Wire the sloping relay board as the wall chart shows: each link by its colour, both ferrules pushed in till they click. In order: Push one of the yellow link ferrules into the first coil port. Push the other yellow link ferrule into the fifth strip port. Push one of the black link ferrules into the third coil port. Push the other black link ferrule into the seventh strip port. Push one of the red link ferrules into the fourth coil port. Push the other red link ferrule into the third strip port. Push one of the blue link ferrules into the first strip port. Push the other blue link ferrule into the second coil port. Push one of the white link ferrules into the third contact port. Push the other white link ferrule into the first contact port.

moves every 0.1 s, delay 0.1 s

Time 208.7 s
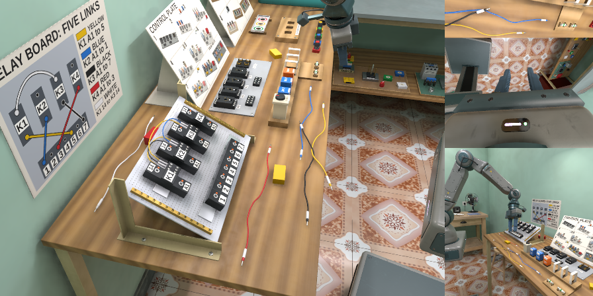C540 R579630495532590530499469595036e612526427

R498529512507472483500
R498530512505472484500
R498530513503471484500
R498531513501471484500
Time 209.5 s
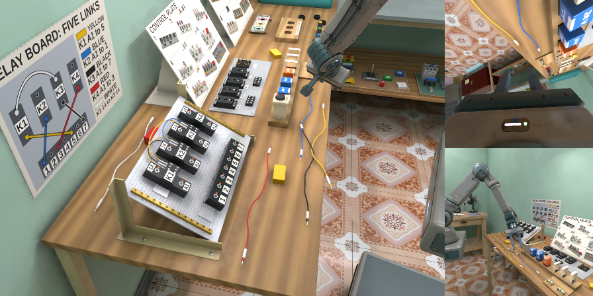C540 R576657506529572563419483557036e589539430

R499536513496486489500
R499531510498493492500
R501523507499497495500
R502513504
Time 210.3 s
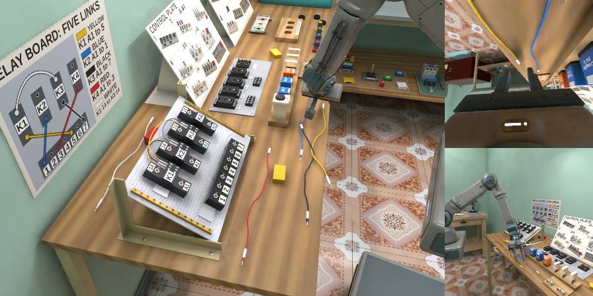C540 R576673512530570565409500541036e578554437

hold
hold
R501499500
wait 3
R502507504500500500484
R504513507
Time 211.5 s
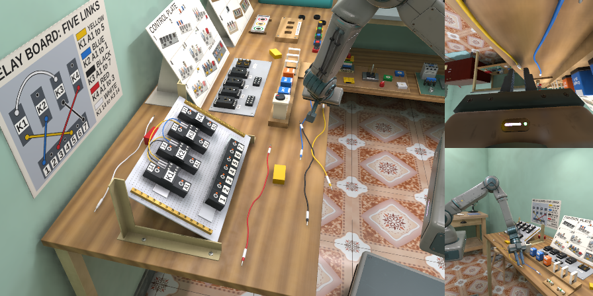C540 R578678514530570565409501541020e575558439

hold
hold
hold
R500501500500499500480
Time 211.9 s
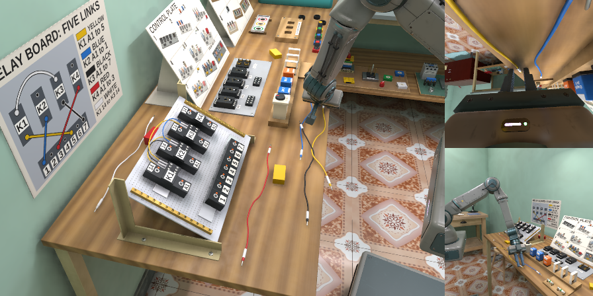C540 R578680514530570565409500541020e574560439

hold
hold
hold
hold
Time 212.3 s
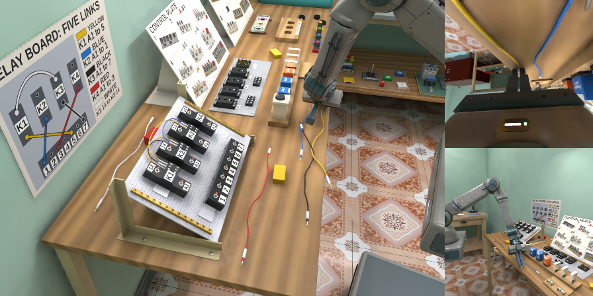C540 R578680514529570565409500541005e574560438

R501501500499501500500
hold
hold
R501501500500500500500
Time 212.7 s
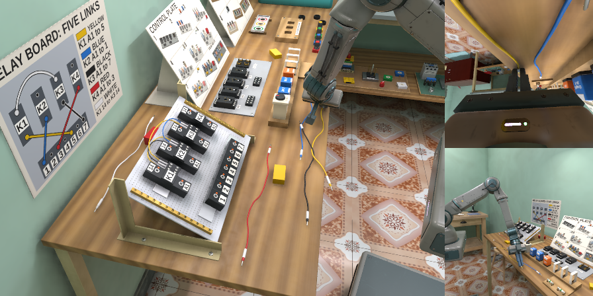C540 R578680514529570565409500541005e574560439

R501496500500500501500
R500483500501501504500
R497468502502502507500
R492458502503502510500
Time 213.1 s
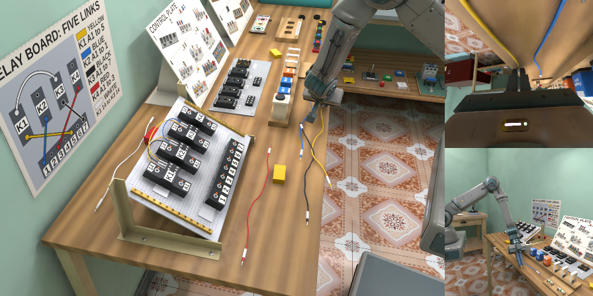C540 R578677515528571565409498542005e576557438

R488451504503502512500
R483445505503503516500
R480439504503503519500
R476437502503502522500
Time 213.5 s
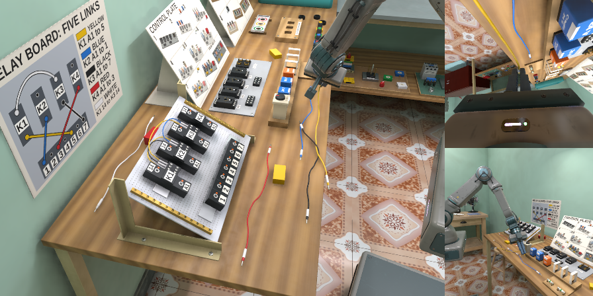C540 R573657516517572567413480544005e588542433

R472437498502501524500
R469439493500500526500
R465442487499499526500
R461446480497497526500
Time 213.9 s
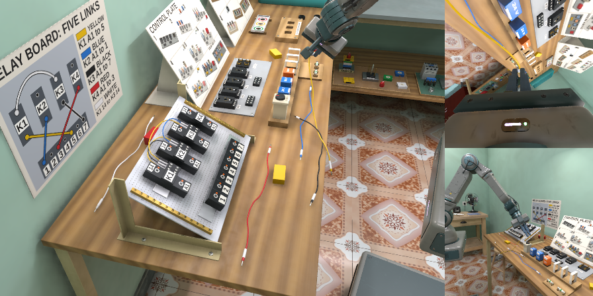C540 R562631515494573569425451545005e606528425

R457452474496495526500
R456457469495494525500
R454463463493493524500
R453467459492492522500
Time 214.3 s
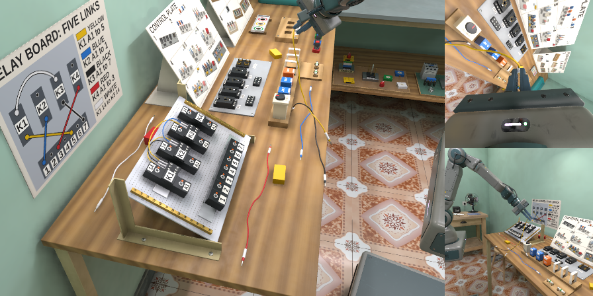C540 R545610505464568563445429545005e620521418

R453469457492491521500
R454471455492490519500
R455473452491490518500
R457474451490490518500
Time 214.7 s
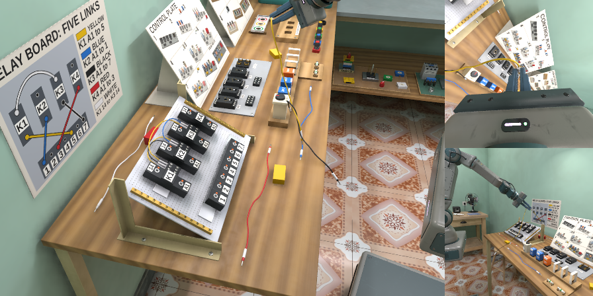C540 R528598489440561552461421548005e626519414

R458473451490490518500
R459471451490489517500
R461470451489489517500e496500494
R465469450488489516500
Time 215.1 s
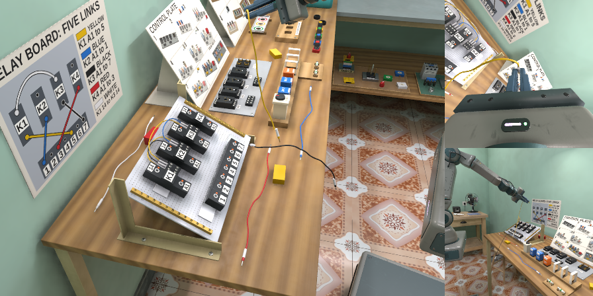C540 R507585466418547531475420555005e626519412

R469468446488489516500
R476471443488489515500
R485481440487489512500
R498500437485489508500
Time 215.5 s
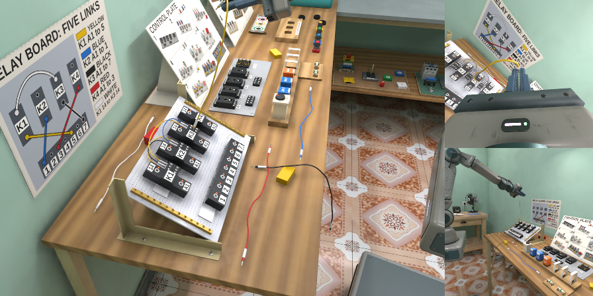C540 R495574447407533513483426564005e625519409

R510520440484491503500
R519537447484493499500
R522547455484494497500
R522554460484496495500
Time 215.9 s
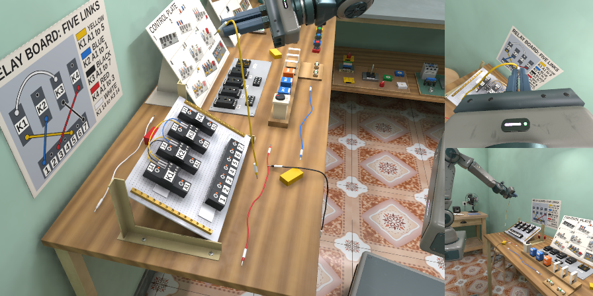C540 R497579419404525492479442578005e627518407

R521557464485498493500
R519559467487499493500
R514561470489500492500
R506563473491501492500
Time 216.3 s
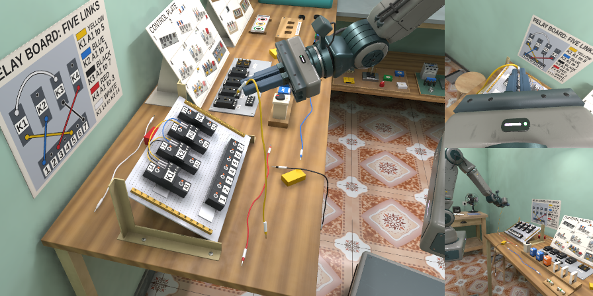C540 R506602403406530483472462588005e621520406

R494563479493502492500e448522489
R477558487495503495500
R461549495496503498500
R452537504498504501500
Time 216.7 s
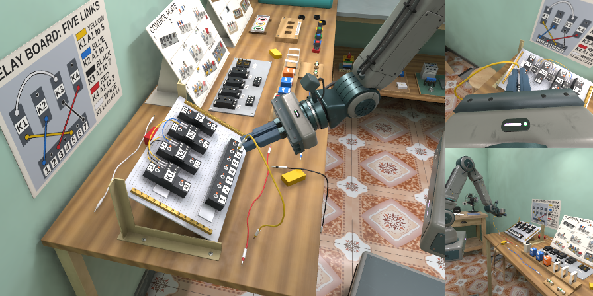C540 R504628394409537482471474592005e600529402

R452527509499504503500
R458522510499503503500
R465521509499503502500
R474520508
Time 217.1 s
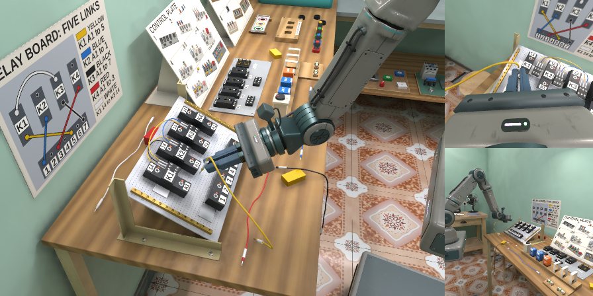C540 R485641396407535485476476594005e580543401

R483516506
R492509503
R497503501
hold
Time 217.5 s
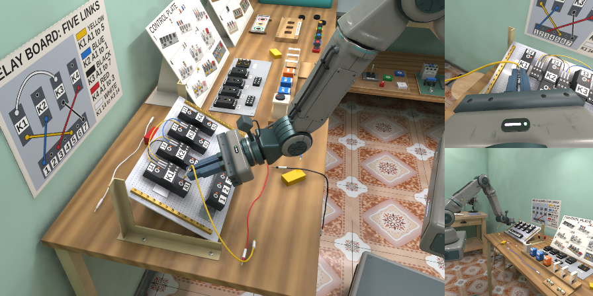C540 R477648399407534487478477595005e573551402

hold
R500500501
hold
hold
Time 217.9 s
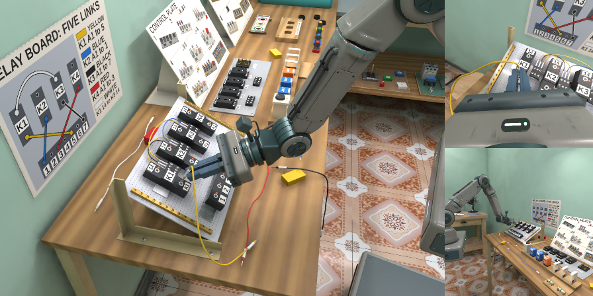C540 R476648399407534487478476595005e573551402

hold
hold
hold
hold
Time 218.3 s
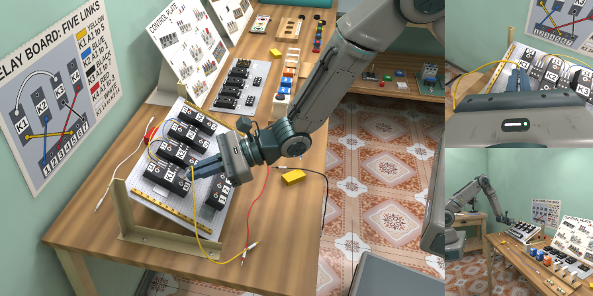C540 R476649399407534487478476595005e573551402

hold
R500500501
R500500500
hold
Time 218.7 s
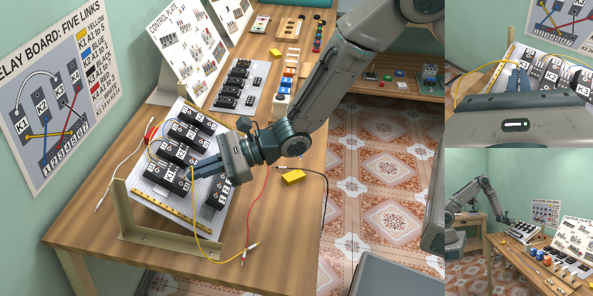C540 R476649399407534487478476595005e573551402

hold
hold
hold
hold
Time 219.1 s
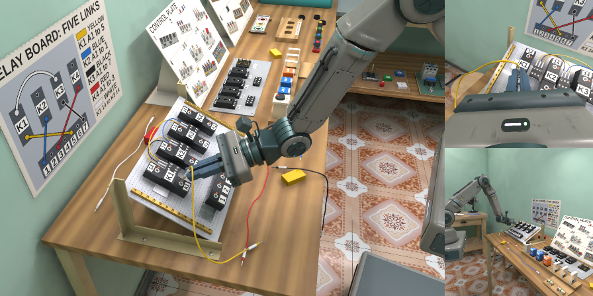C540 R476649399407534487478476595005e573551402

R500501500
R500502499
R499503499
R498503500
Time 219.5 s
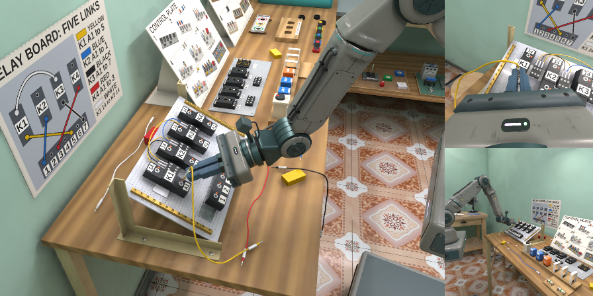C540 R476649399407534487478476595005e572551402

R498503501
R498504501
R498504501
R498505501
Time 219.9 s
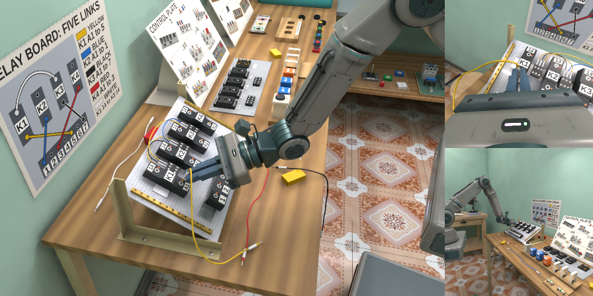C540 R476650399407534487478476595005e571553402

R497505501
R498505502
R498504502500501500500
R498504502
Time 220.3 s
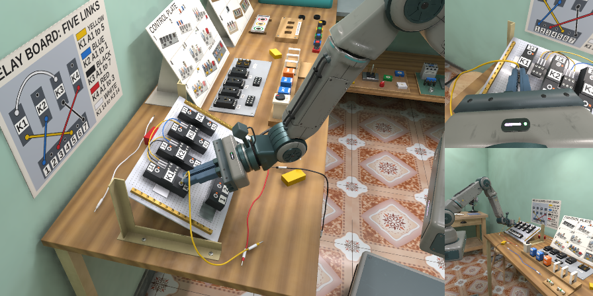C540 R475652399407534487478477595005e570554402

R497506502
R499501500500500500500
R499500501
hold
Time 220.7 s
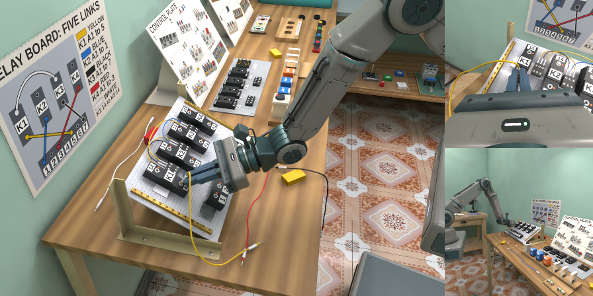C540 R475653399406533487478477595005e569555402

hold
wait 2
R499500502501501499500
hold
hold
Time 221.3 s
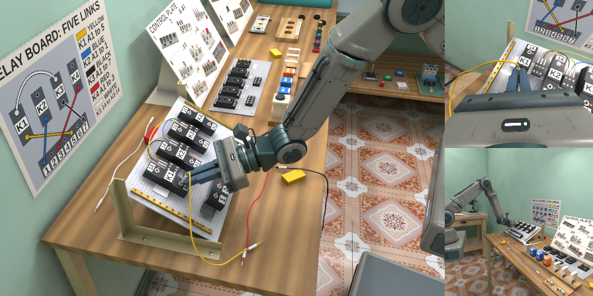C540 R475653399407533487478477595005e570555402

R499500502500500500515
R499500502500500500512
hold
hold
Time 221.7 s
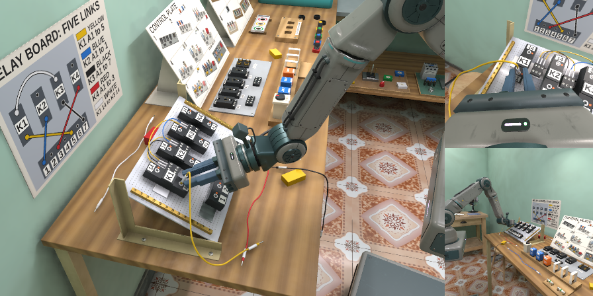C540 R474653399407533487478477595017e570555402

R502499499
R509493499500500499500
R517487498500500497500
R526486493502500491500
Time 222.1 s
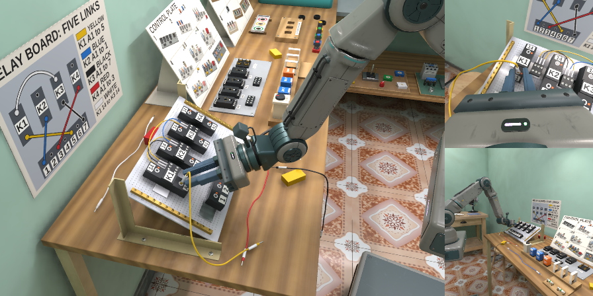C540 R476652399407534487478477595017e571554402

R530491488505499483500
R527498485507498477500
R522504485509498473500
R516508486510498472500
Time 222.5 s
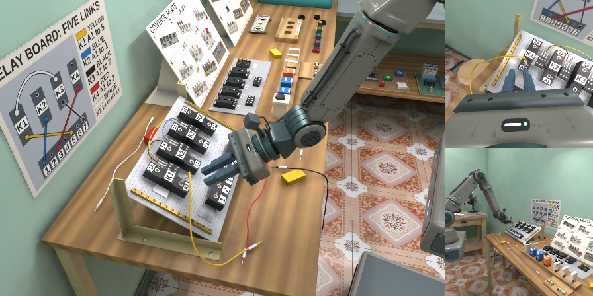C540 R487648395416553489472476593017e582542400

R515509487511498471519
R514510487511498471500
R514510487512498471500
R514511486513499471500
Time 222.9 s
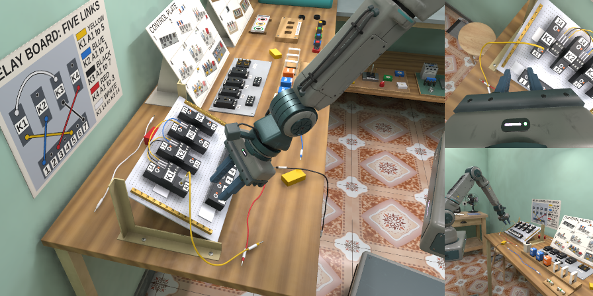C540 R493652389445583497459476588036e586538396

R513511486513499471500
R513512486513499470500
R513513487513499470500
R513513486512500470500
